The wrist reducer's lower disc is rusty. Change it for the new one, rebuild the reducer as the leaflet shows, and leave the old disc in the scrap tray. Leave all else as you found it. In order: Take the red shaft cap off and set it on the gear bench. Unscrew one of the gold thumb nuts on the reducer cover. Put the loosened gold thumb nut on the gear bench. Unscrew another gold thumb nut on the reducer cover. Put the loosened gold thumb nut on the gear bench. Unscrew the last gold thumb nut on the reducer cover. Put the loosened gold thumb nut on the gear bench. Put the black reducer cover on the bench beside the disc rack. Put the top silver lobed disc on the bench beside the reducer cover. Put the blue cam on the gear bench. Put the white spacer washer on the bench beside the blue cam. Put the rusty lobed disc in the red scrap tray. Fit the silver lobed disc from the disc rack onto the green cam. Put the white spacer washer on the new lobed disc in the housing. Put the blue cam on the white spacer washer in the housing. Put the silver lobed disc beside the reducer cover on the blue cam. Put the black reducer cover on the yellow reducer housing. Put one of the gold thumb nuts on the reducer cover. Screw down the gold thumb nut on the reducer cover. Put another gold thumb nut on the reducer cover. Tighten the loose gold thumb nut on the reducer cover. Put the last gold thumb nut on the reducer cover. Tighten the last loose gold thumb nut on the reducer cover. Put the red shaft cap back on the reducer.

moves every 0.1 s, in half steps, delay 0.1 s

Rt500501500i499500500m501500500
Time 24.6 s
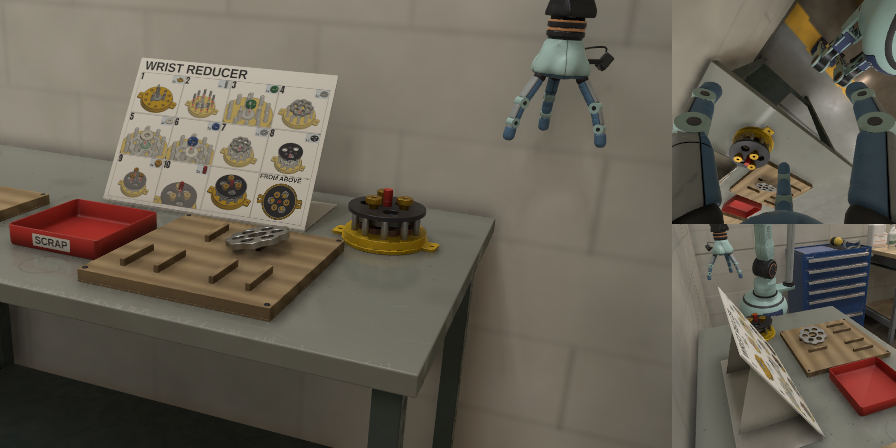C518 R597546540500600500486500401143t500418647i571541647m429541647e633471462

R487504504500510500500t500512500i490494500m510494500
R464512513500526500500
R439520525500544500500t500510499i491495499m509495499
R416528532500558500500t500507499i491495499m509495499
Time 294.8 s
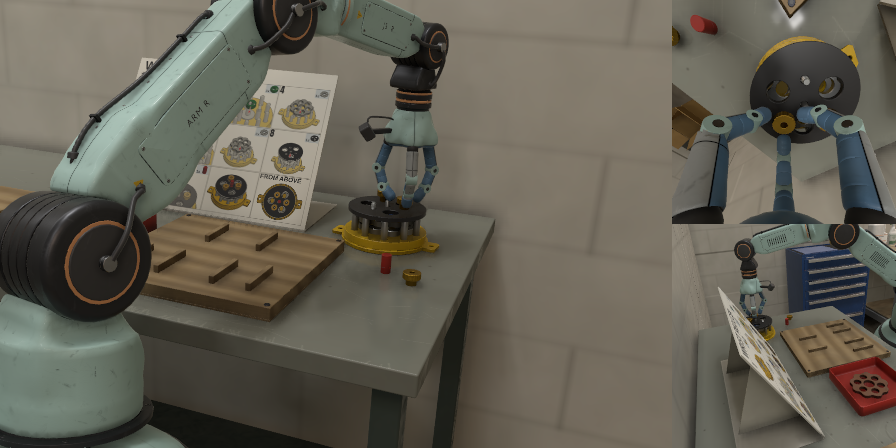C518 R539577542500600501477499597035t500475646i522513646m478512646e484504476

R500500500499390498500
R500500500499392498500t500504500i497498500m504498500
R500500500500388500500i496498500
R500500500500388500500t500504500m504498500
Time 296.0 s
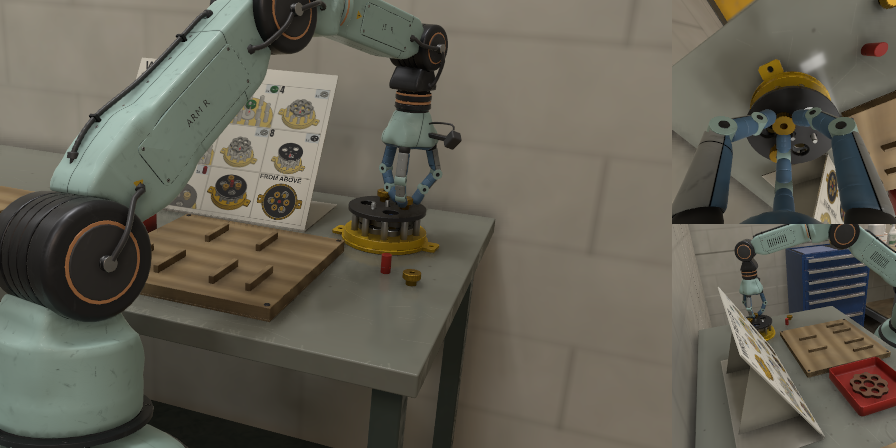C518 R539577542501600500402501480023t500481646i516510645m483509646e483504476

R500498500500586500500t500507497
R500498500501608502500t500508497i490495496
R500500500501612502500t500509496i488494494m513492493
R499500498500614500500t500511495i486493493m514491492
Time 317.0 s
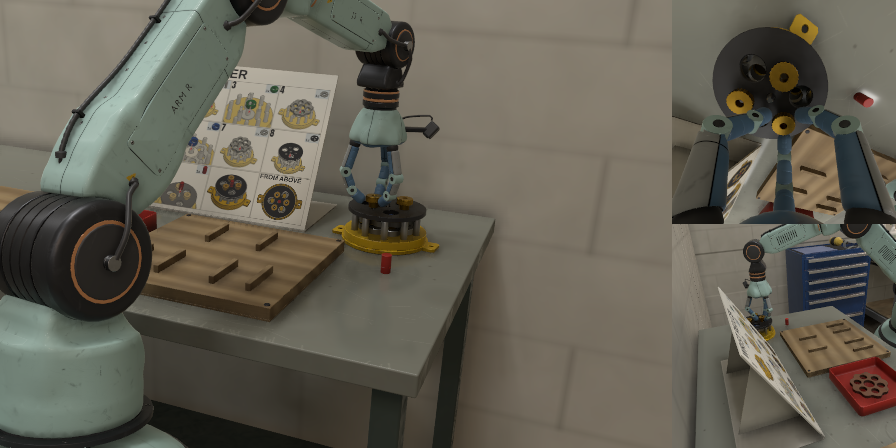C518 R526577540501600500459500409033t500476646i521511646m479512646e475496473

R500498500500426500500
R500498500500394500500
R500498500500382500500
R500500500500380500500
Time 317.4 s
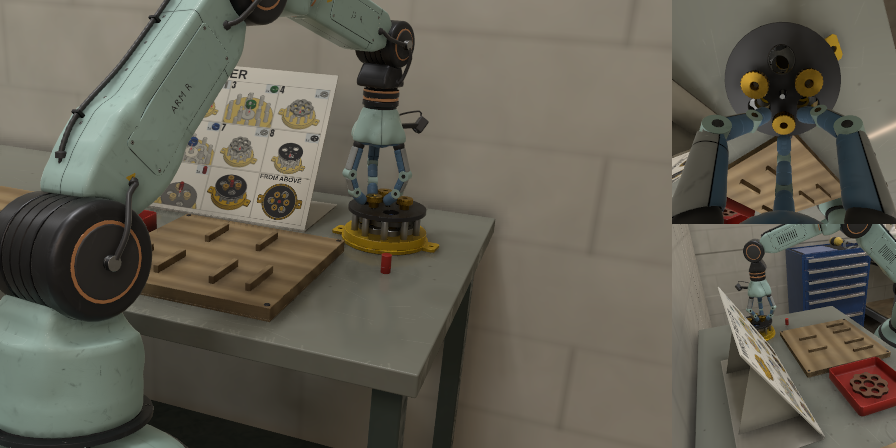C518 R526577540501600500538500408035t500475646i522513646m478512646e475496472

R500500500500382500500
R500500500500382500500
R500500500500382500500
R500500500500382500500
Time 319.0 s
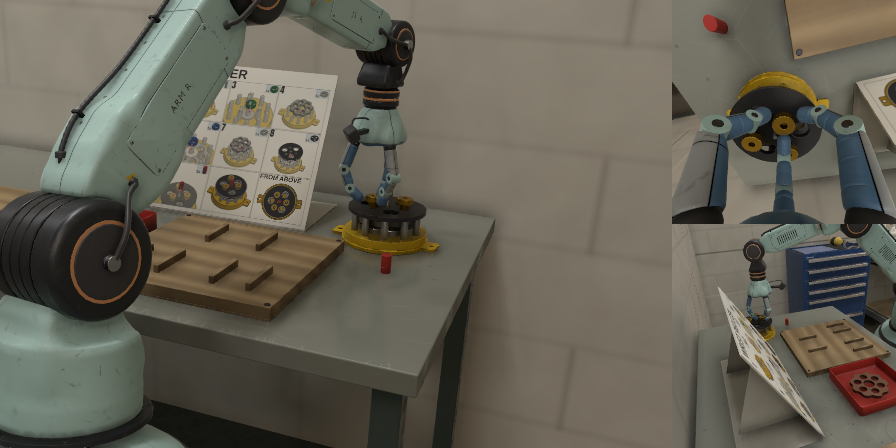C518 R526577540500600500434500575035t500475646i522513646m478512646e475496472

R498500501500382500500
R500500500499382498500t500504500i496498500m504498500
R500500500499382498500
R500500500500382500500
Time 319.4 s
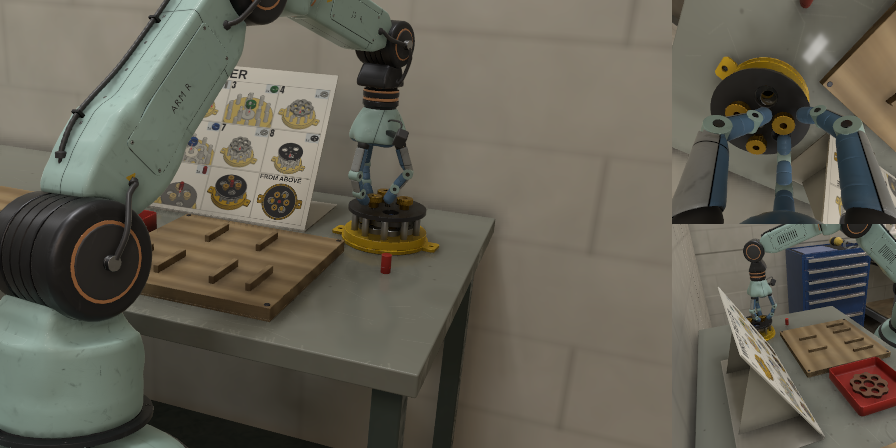C518 R526577540501600500400501497030t500478646i520512646m481511646e475496472

R500500500500380500500t500504500i496498500m504498500
R500500500500432500500t500499500i496498500m503498500
R500500500500528500500t500502499i497498498m503498498
R500500500500596500500t500507497i492494495m510495495
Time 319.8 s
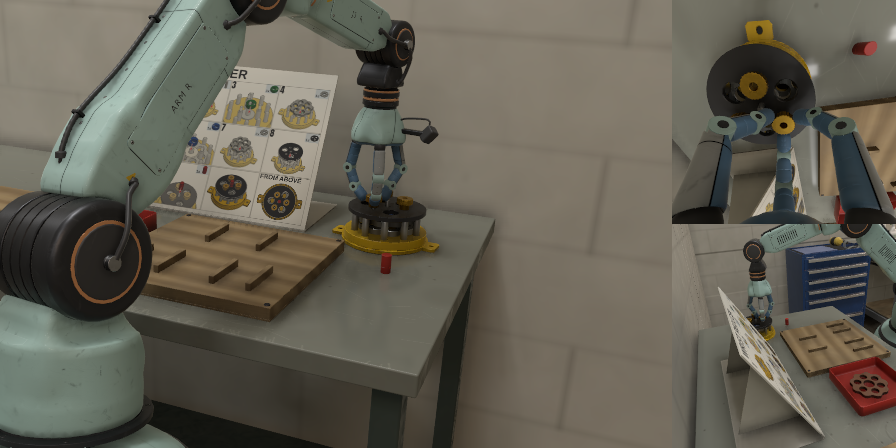C518 R526577540500600501409501459026t500478646i517510647m483510647e475496472

R500500500500616500500t500512495i487492492m514492492
R500500500500620500500t500512495i486493493m514490492
R500500500500618500500i486494493
R500500500500618500500m513489492
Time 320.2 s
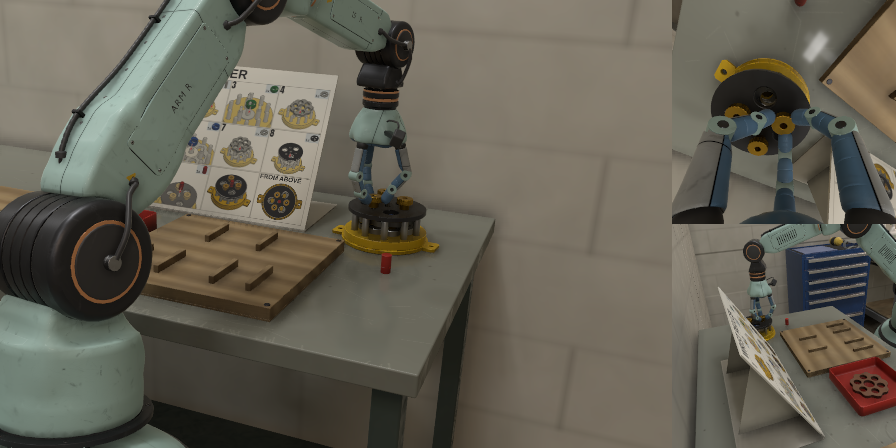C518 R526577540501600500410500544023t500480646i516509645m484511646e475496472

R499498498500620500500
R499498498502620499500
R499500498502620499500
R499498498501618502500
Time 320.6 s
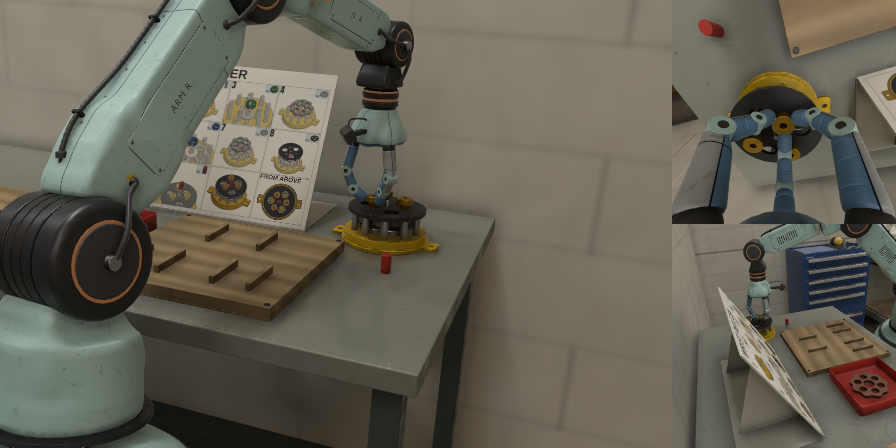C518 R526577540501600501490499599023t500480646i516509645m484511646e474496472

R499498498501618502500
R499500498500618500500
R499500498500620500500
R499498498501618502500
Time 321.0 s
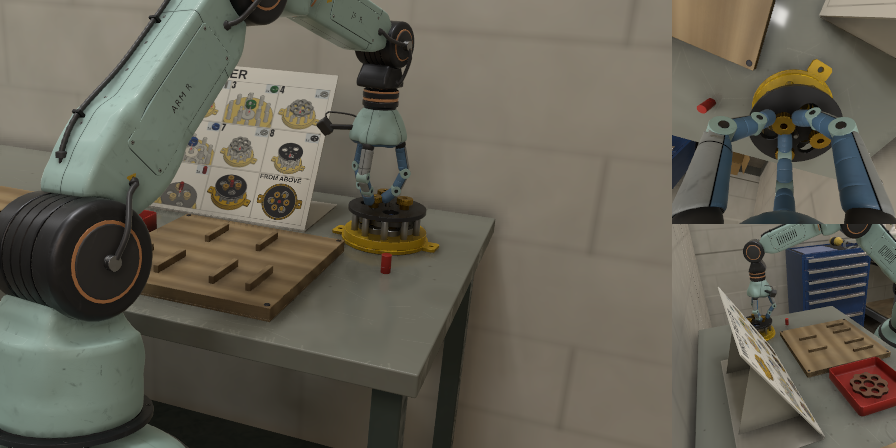C518 R526577541501600500563499578023t500481646i516510645m484511646e475496473

R499498498502618499500
R499500498502618499500i486494493m513488492
R498498499500618500500
R498498499501618502500
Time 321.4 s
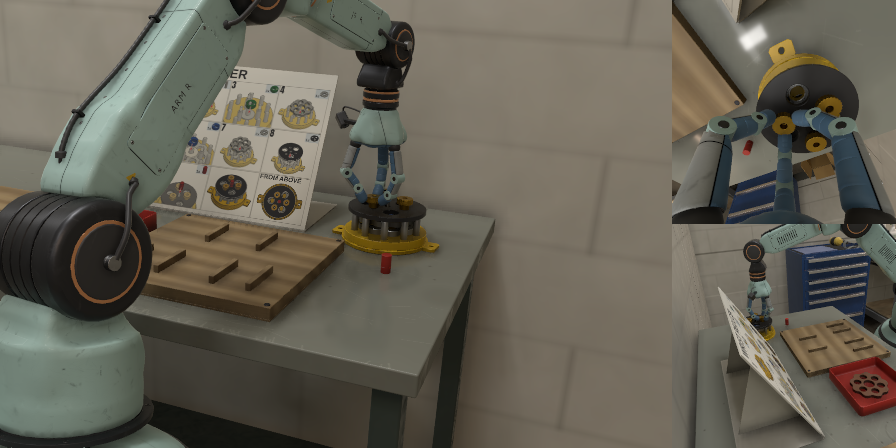C518 R526577540501600500600499500023t500481646i516510645m484510646e475496472

R498500499500618500500
R498498499500620500500
R498498499502620499500
R498498499502620499500
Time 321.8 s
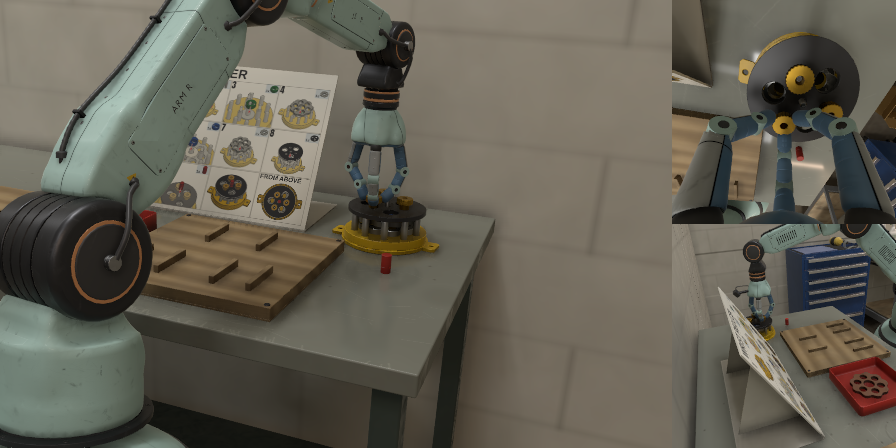C518 R526577540501600501553500415023t500480646i516510645m484510646e475496472

R498498501500616500500
R498500501500620500500t500505498i493496497m506494497
R498500501500620500500t500501500i499500500m500500501
R498498501500592500500t500498500i502501500m498501500
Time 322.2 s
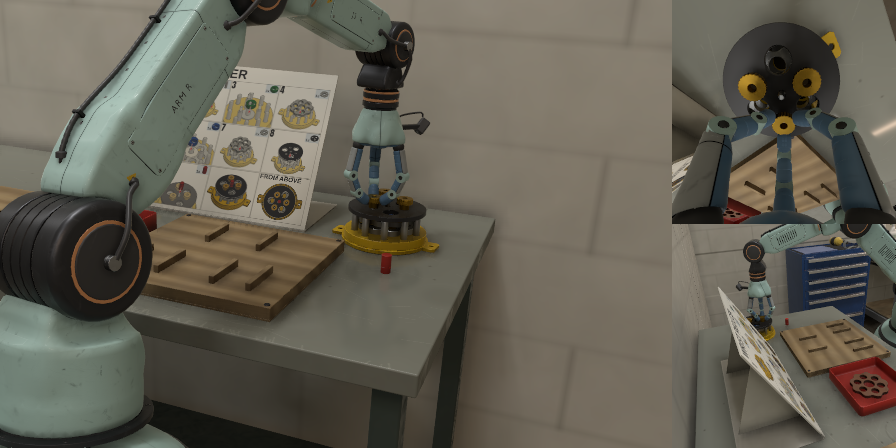C518 R526577540501600500478500402024t500479646i517510646m484510646e475496472

R500500500500544500500t500497500i502502500m497501500
hold
hold
Ri501501500m498501500
R500500500500474500500t500499500i502501500m498501500
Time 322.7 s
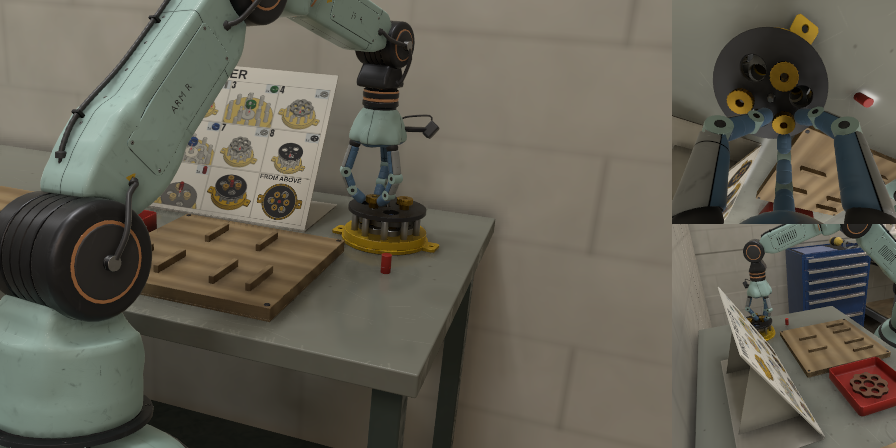C518 R526577540501600500459500409030t500477646i519512646m481511646e475496472

R500498500500426500500t500498500m498501500
R500498500500394500500i502500501
R500500500500382500500i502500501
R500500500500380500500
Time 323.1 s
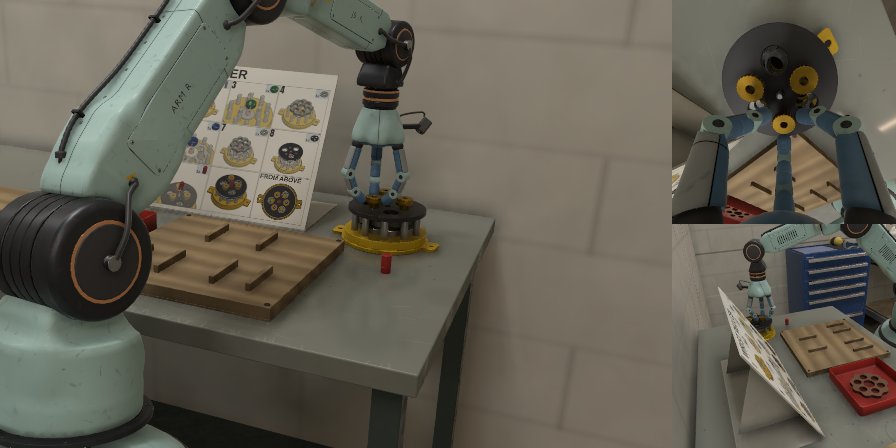C518 R526577540501600500528500404034t500475646i521513647m479512646e475496472

R500500500500382500500m499500500
R500500500500380500500
R500500500500380500500
R500500500500382500500
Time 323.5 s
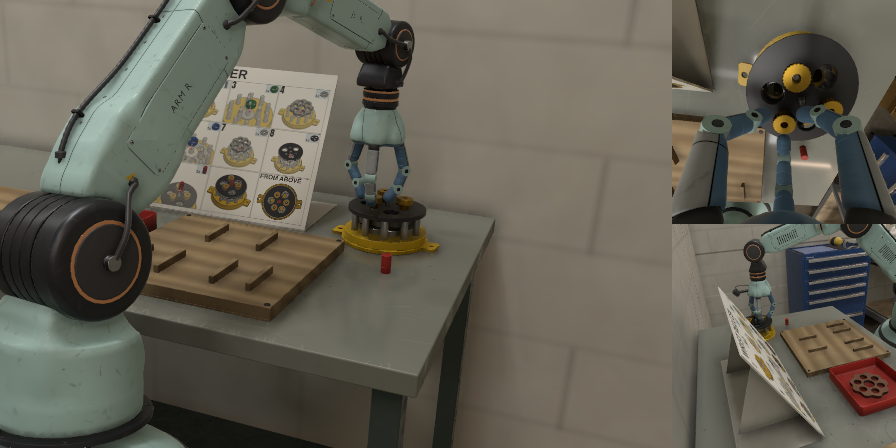C518 R526577540501600501587500451035t500475646i522512647m478512646e475496472

R500500500498380501500
R500500500498382501500
R500500500500380500500
R500500500500382500500
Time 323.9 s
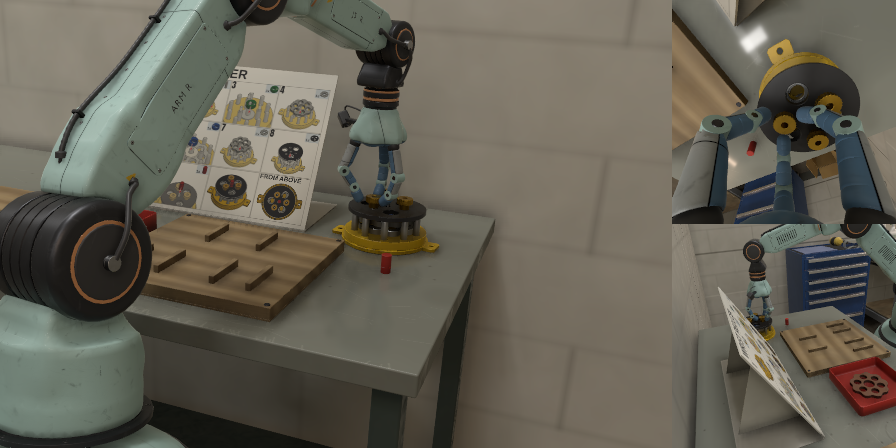C518 R526577540500600501588500548035t500475646i522512647m478512646e475496472

R500500500500384500500
R500500500500380500500
R500500500500380500500
R500500500499382498500
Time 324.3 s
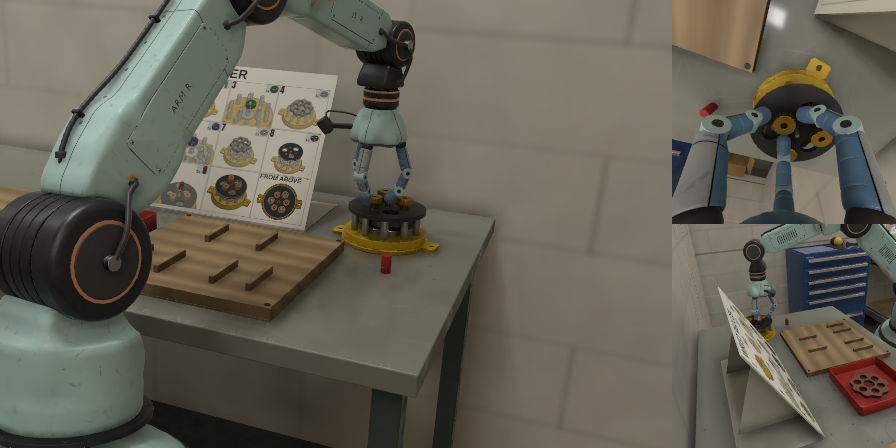C518 R526577540500600501517499599035t500475646i522512647m478512646e475496472

R500500500499384498500
R500500500500382500500
R500500500498380501500
R500500500498380499500
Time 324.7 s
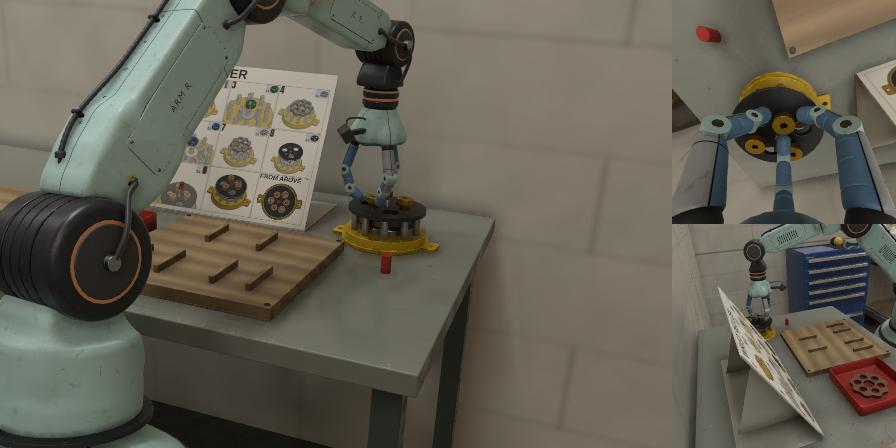C518 R526577540500600501435500576035t500475646i522512647m478512646e475496472

R500500500500382500500
R500500500500382500500t500504501i495498500m504498501
R500500500500380500500
R498500501500382500500t500504500i495497500m504498500
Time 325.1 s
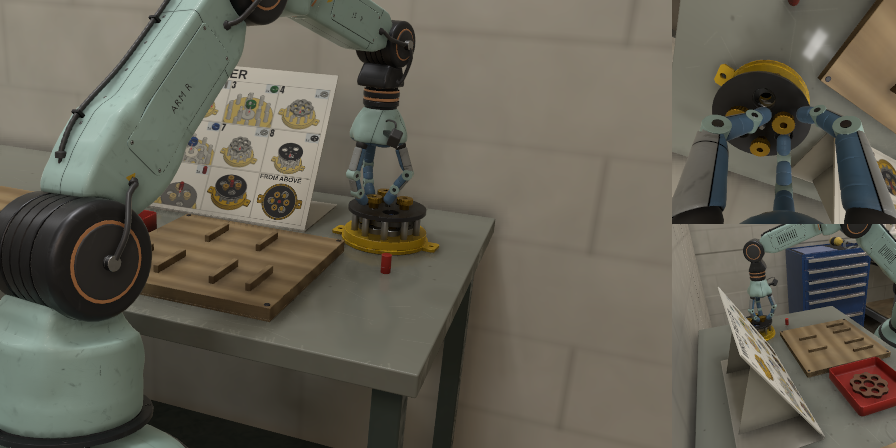C518 R526577540500600500400500496029t500477647i519511647m480511647e475496472

R500500500500382500500t500503500i498499500
R500500500500436500500t500505498i495496497m506497497
R500500500500530500500t500510496i489493494m512493494
R500500500500596500500t500514494i484490491m517491491
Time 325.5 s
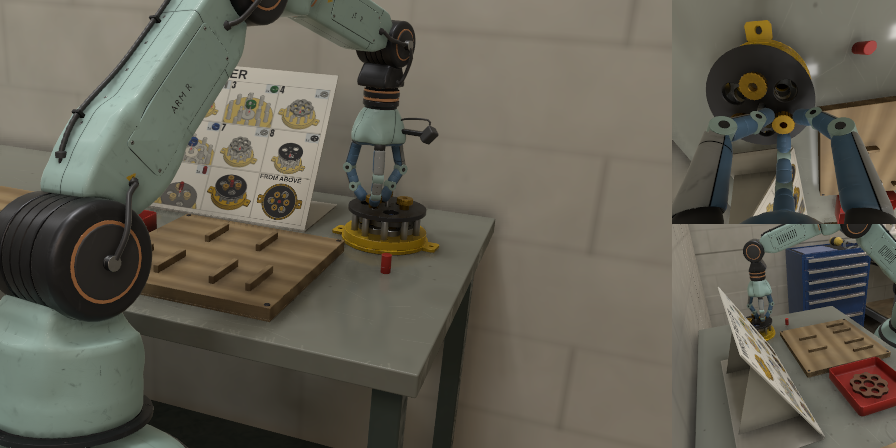C518 R526577540500600500413500451025t500479647i517510646m483510646e475496472

R500500500500618500500t500513494m515491492
R500498500500618500500
R500498500500618500500
R499498498500618500500m514490492
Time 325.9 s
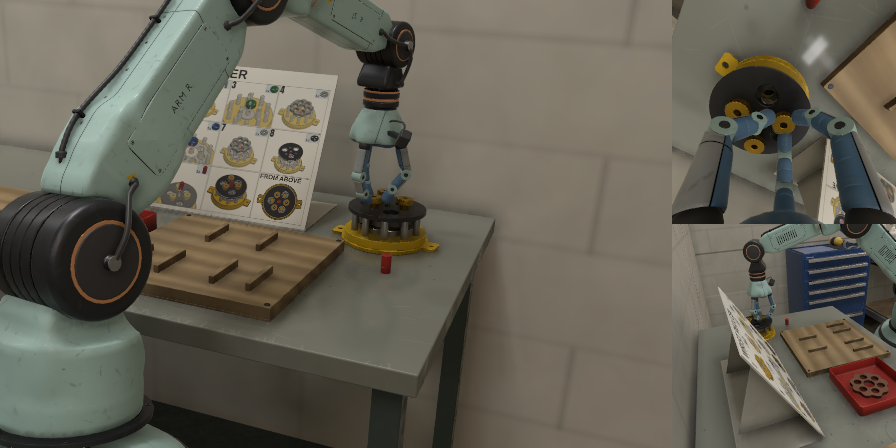C518 R526577541500600500406500534023t500480646i516509646m484510646e475496472

R499498498500620500500
R499498498500618500500
R499498498500616500500
R499498498500618500500
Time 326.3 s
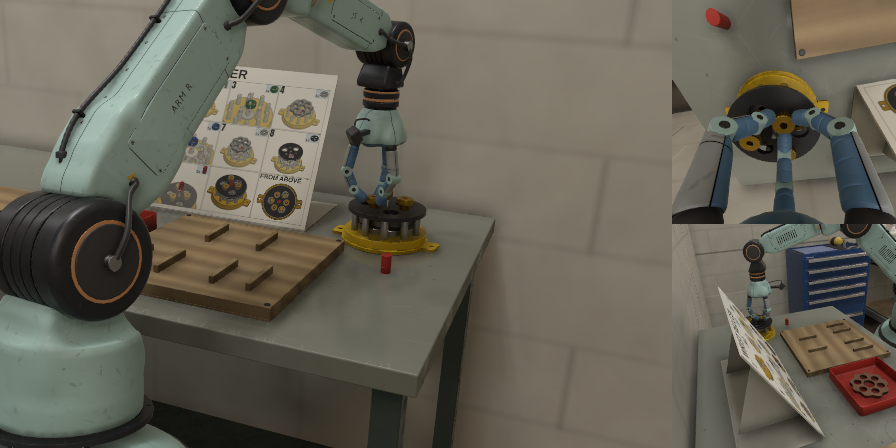C518 R526577541501600500468500595023t500480646i516510646m484510646e475496472

R499498498500620500500
R499498498502618499500
R499498498502618499500
R499498498501620502500
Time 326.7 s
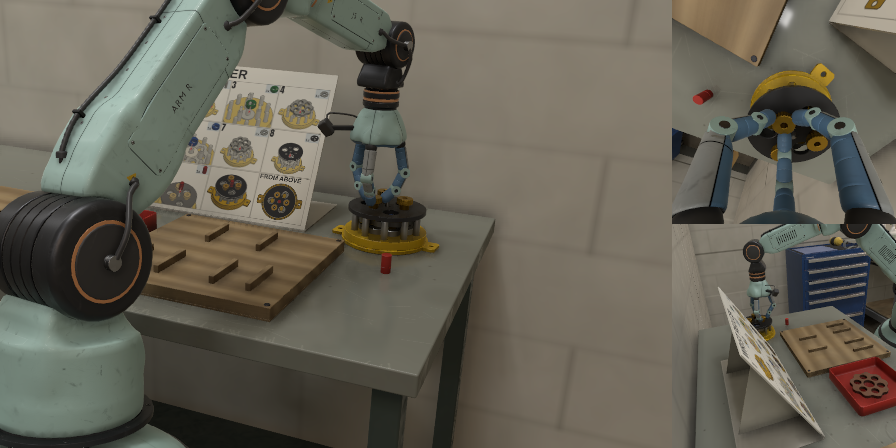C518 R526577540501600501553499585023t500481646i516510646m484510646e475496472

R498498499501620502500
R498498499500620500500m513489492
R498498499500618500500
R498498499500620500500
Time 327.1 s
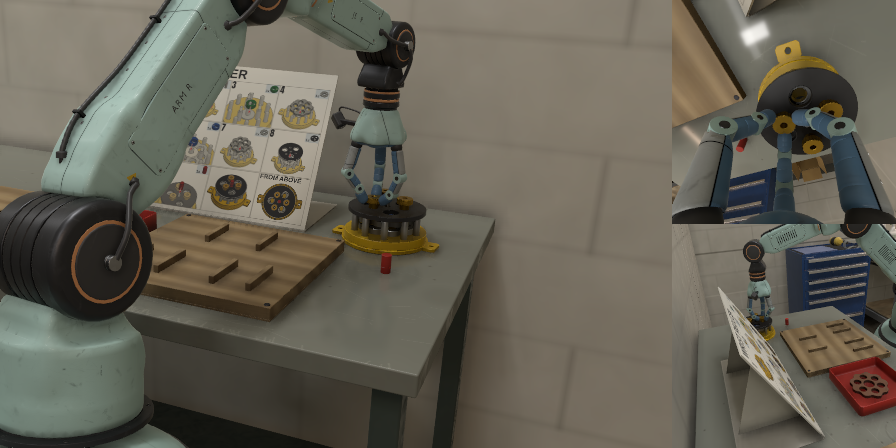C518 R526577540500600500600500499023t500481646i516510646m484510646e475496472

R498498499500618500500
R498498501502616499500
R498498501502620499500
R498498501500620500500
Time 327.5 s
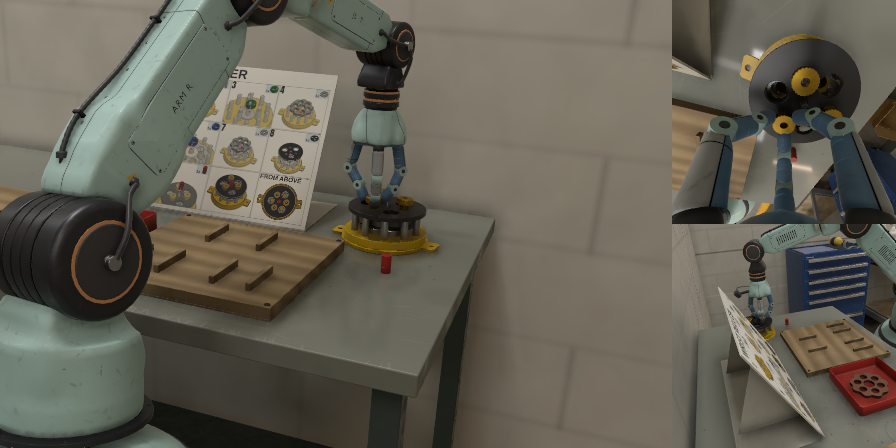C518 R526577540501600501562500421023t500480646i516510646m484510646e475496472

R498498501500618500500
R498498501502618499500t500506497i492496496m507495496
R498498501502616499500t500501500i499500500m501500500
R500498500500592500500t500498500i502501500m498501500
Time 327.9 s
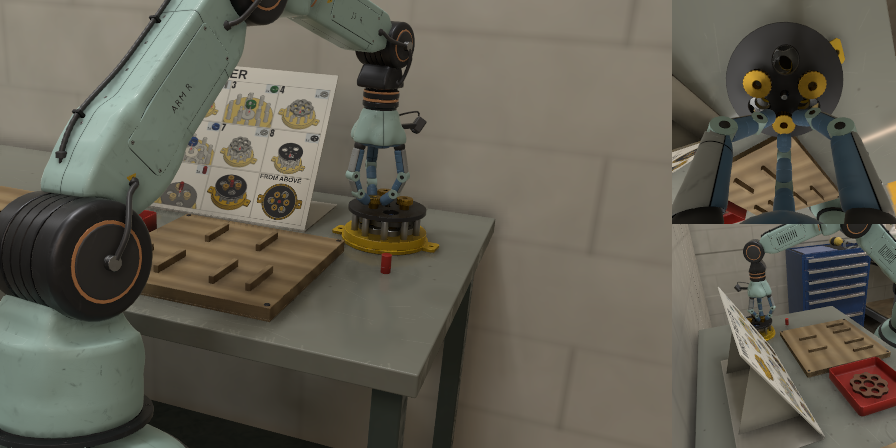C518 R526577540501600501478501402024t500480646i517510646m484510646e475496472

R500498500500544500500t500496500i503502500m496502500
hold
R500500500500502500500
Ri502501500m498501500
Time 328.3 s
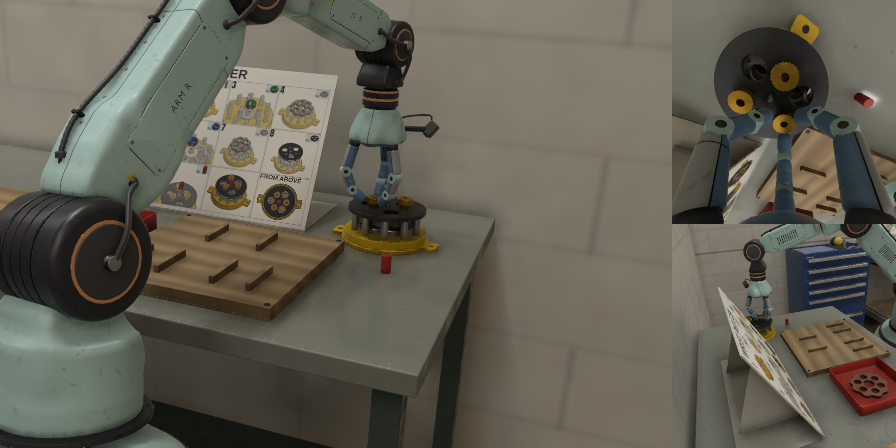C518 R526577540501600501459501409031t500476646i520512646m480512646e475496472

Rt500499500i502501500
R500500500500472500500
R500500500500426500500m499500500
R500500500500394500500
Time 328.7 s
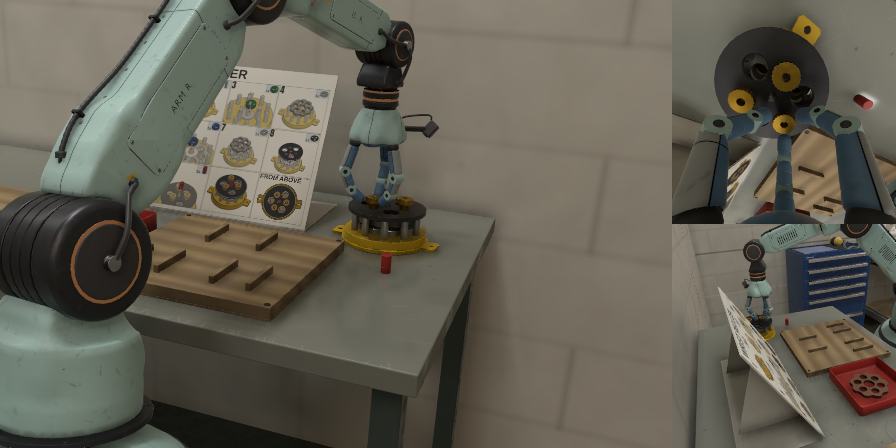C518 R526577540501600501475501403034t500475646i521513646m479513646e475496472

R500500500500384500500
R500500500498384501500
R500500500498380501500
R500500500500382500500
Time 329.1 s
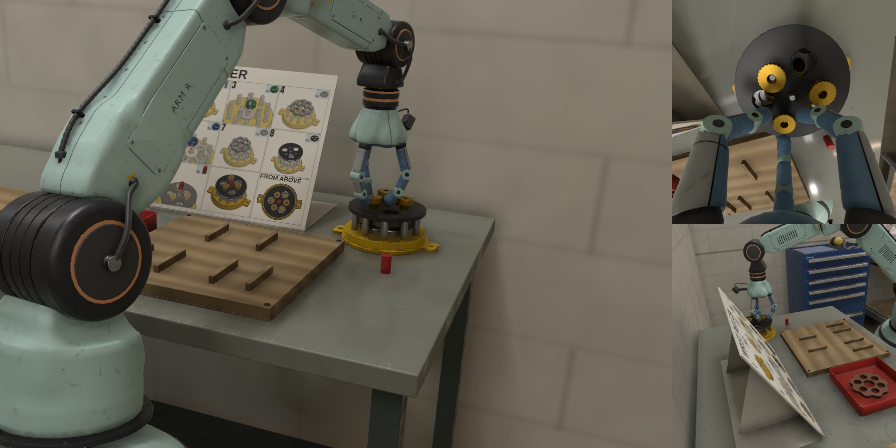C518 R526577540500600500557500418035t500475646i522513646m479513646e475496473

R499500498500382500500
R499500498500384500500
R500500500500382500500
R501500502500382500500
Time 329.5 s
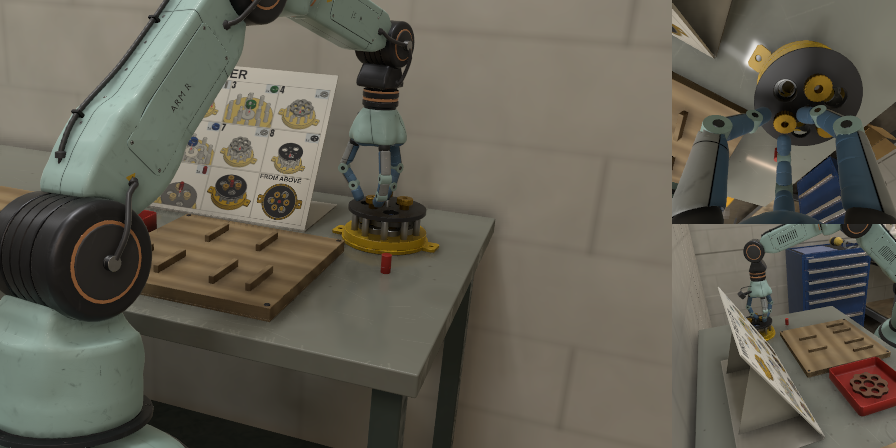C518 R526577540501600501600499493035t500475646i522513646m479513646e475496472

R500500500500380500500
R500500500498382501500
R500500500498384501500
R500500500500382500500
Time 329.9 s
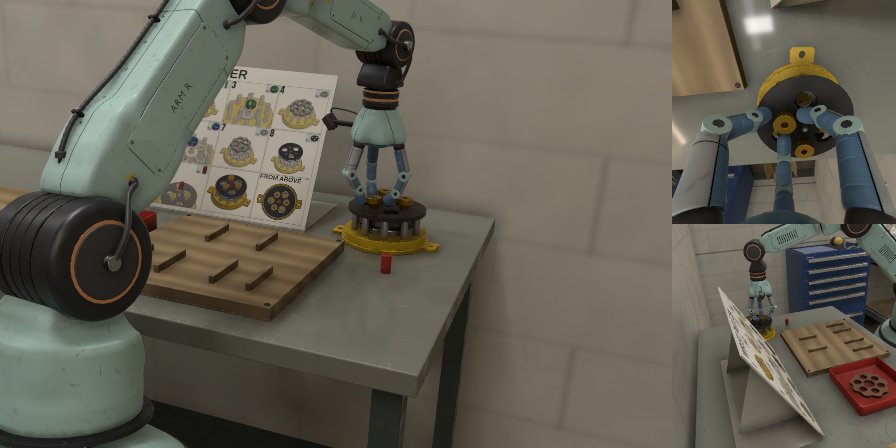C518 R526577540500600500568500574035t500475646i522513646m479513646e475496473

R500500500500382500500
R500500500500380500500
R500500500500384500500
R500500500500384500500
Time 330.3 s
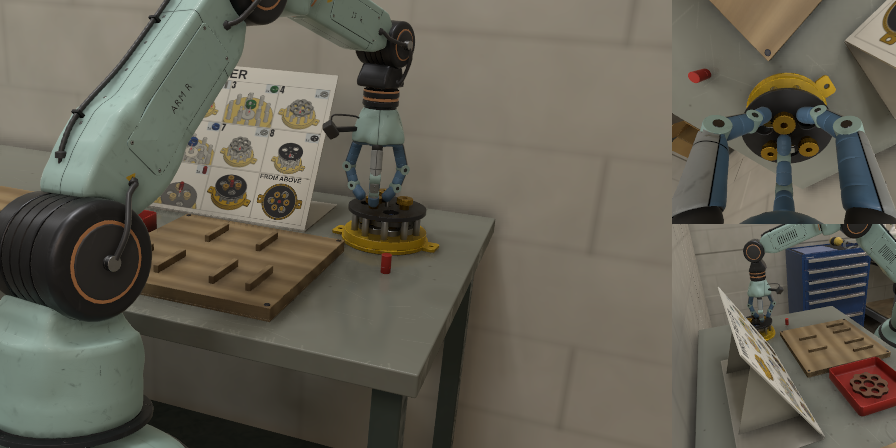C518 R526577540500600501474499597035t500475646i522513646m479513646e475496472

R500500500499382498500
R500500500499380498500t500505500i496497500m503498500
R500500500500382500500
R500500500500384500500
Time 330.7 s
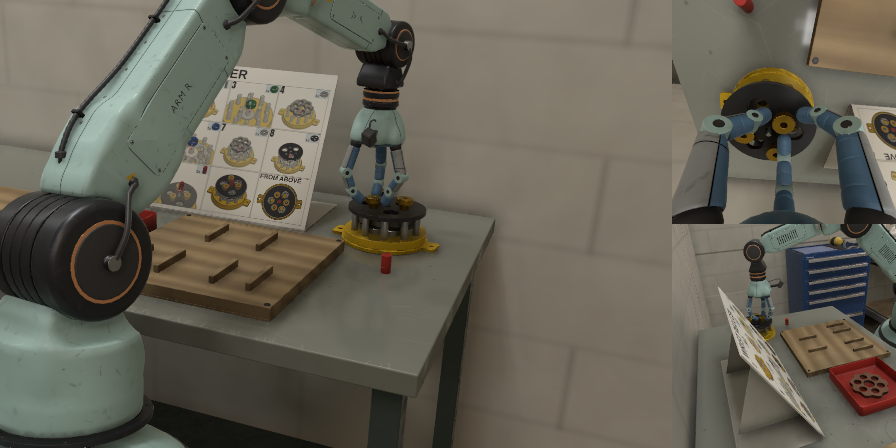C518 R526577540500600501414500550031t500477646i520512647m480512646e475496472

R500502500500382500500i496498500m503498500
R498504501500410500500t500499500m503498501
R500502500499458498500m504498500
Rt500506498i495496497m504498498
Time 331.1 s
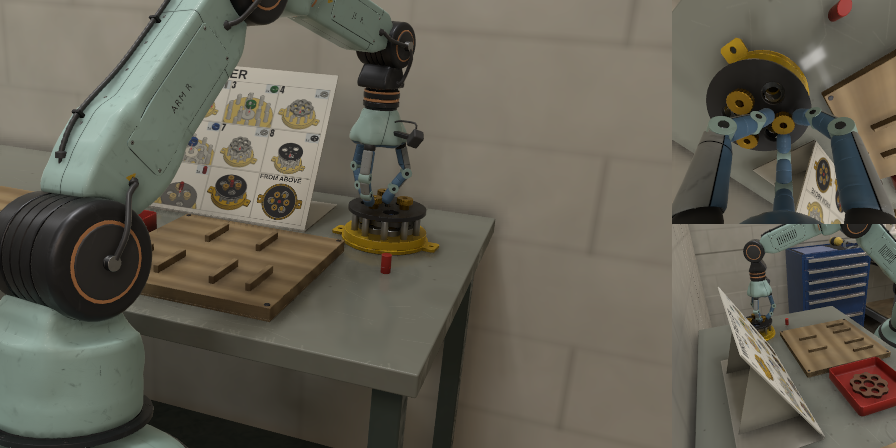C518 R526577540500600501402500480026t500478647i517510647m482510647e475496472

R500502500500498500500t500511496i489493494m511495494
Ri489493494
R500500500
R500500500500526500500m510495495
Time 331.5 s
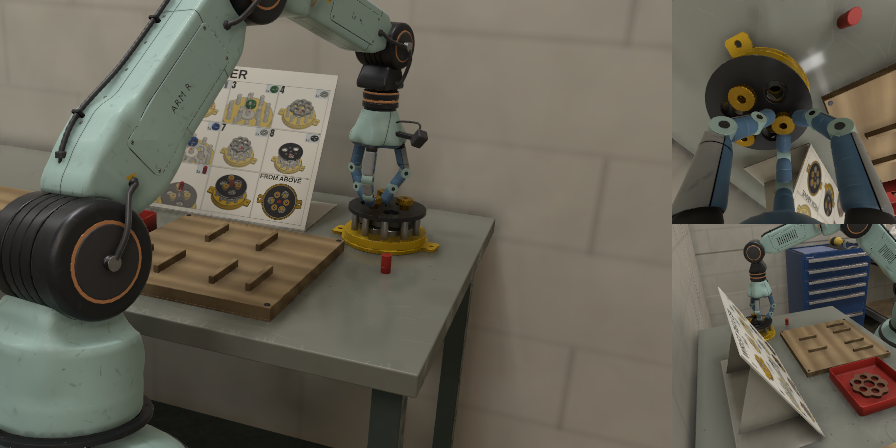C518 R526577540500600501403501478023t500480646i516510646m483509646e475496472

R500500500500572500500
R500500500500602500500
R500500500500610500500t500509496i488493494m510494495
R500500500500612500500t500511496i487492493m512493494
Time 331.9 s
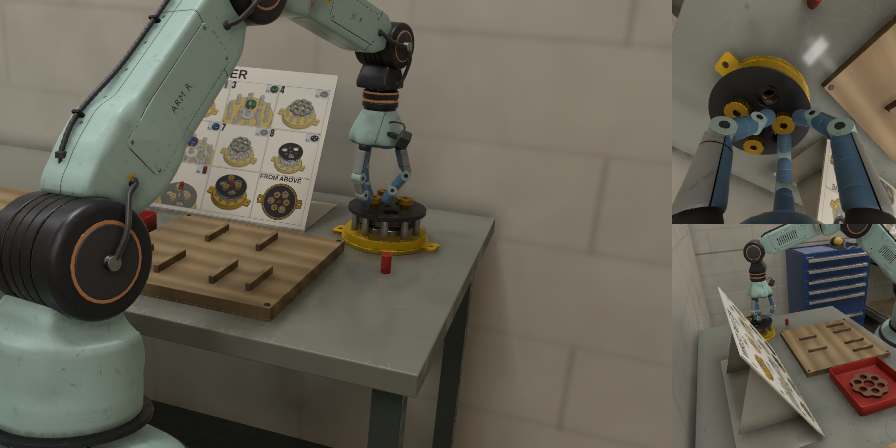C518 R526577540501600500409501542023t500480646i516510646m483510646e475496473

R500500500500614500500t500512495i485491492m513492493
R499500498501614502500t500512494i484491491m514491492
R499500498502612501500
R500500500500612500500
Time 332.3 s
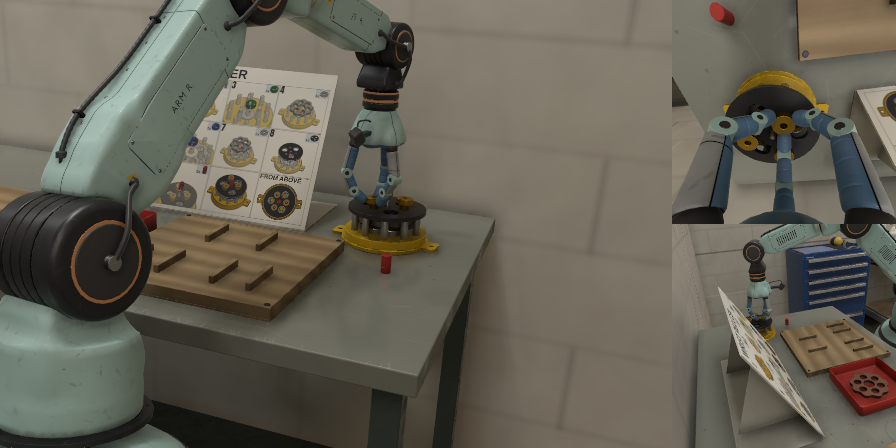C518 R526577540500600500462500593023t500481646i515511646m483510646e475496472

R500500500500612500500
R500500500500612500500
R499498498500612500500
R499500498500612500500
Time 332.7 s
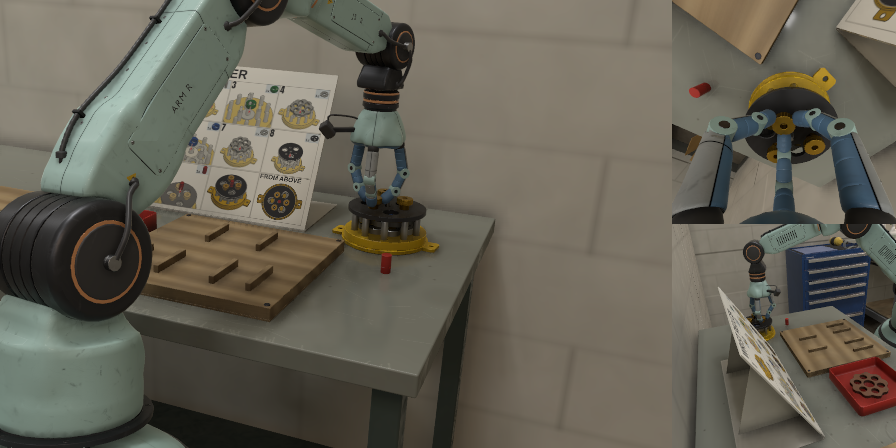C518 R526578540500600500553500585023t500481646i515511646m483510646e475496473

R499500498502614499500
R499498498502612499500
R499498498500614500500
R499500498500612500500
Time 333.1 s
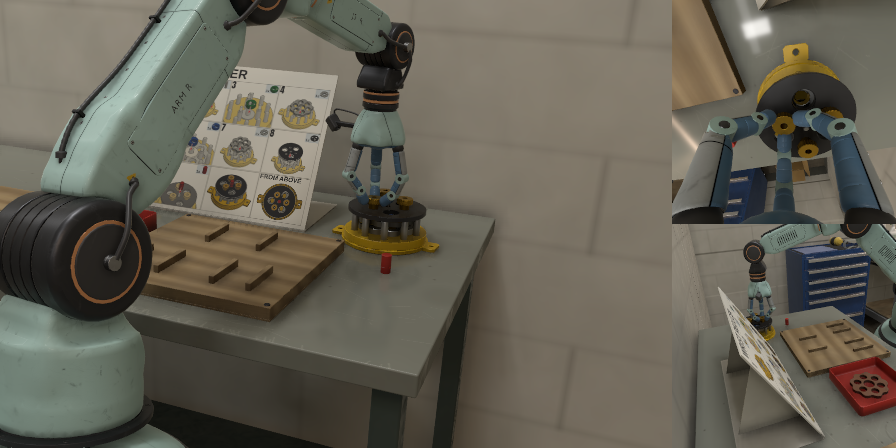C518 R526578540501600500599499516023t500481646i516511646m484510646e475496473

R499500498500612500500
R499498498500614500500
R500498500500614500500
R500498500502596499500
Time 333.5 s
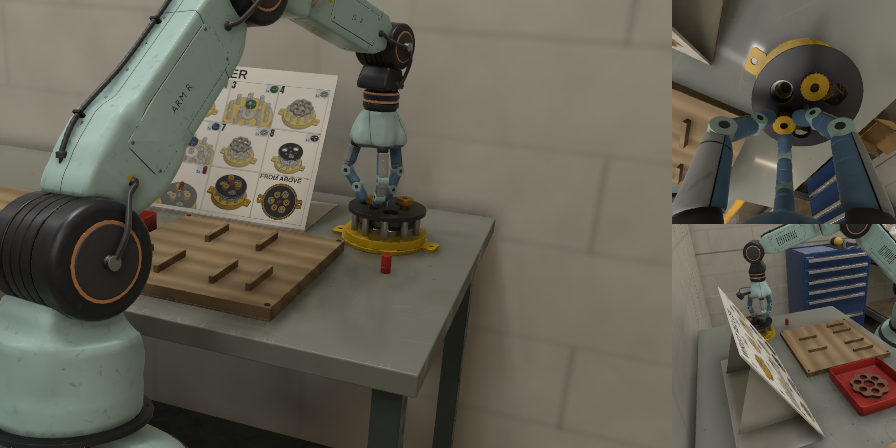C518 R526578540500600500584500445023t500481646i516510646m484510646e475496473

R500498500502572499500
R500498500500556500500
R500500500500550500500t500512495i482494491m511489493
R500500500500550500500
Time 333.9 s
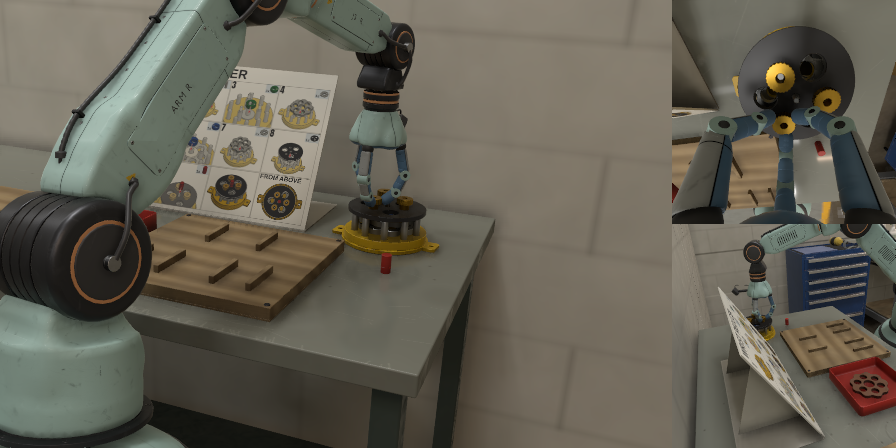C518 R526578540500600500544500410023t500481646i517507646m486513645e475496473

R500498500500550500500i480497491m509486493
R500498500500542500500
R499498498500530500500i480498491m508484493
R500500500500490500500
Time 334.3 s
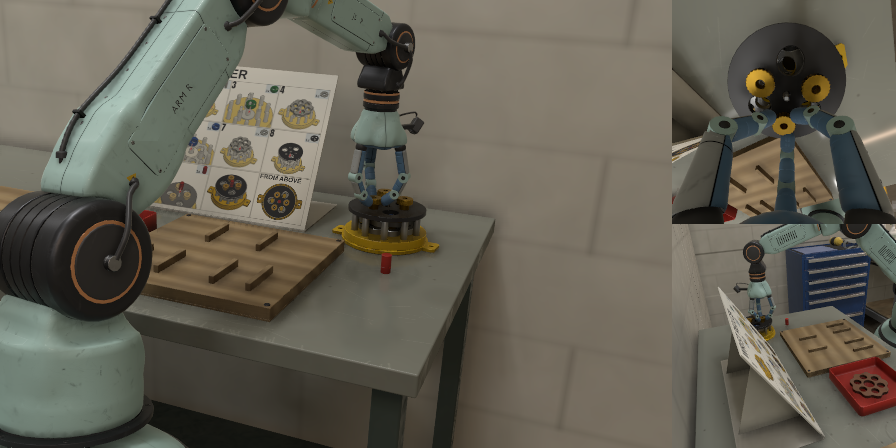C518 R526578540500600500513500401022t500481646i517507646m486513645e475496473

Ri479500491m507483493
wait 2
Ri480500492m509483493
Rt500507497i488500495m506490496
Rt500501499i498500499m501498499
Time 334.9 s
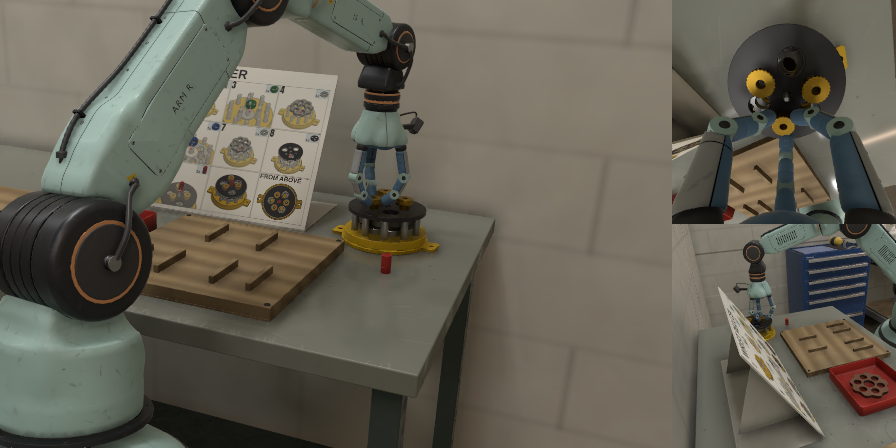C518 R526578540500600500521500402024t500480646i518508646m485513646e475496473

Rt500498500i502501500m499501500
Rt500497500i502502500m497501500
hold
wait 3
R500478500
